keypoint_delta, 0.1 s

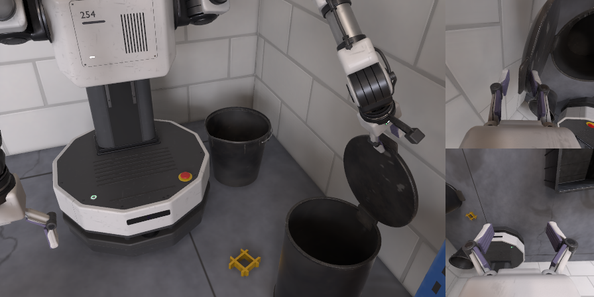R -314 482 381, 0 100 0, -94 0 -35, 96. L 390 493 723, 50 79 35, -73 60 -33, 40. Camera 1101, 1 59 81, 100 -1 0

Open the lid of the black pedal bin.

R500500500 L514498505496501501497503501
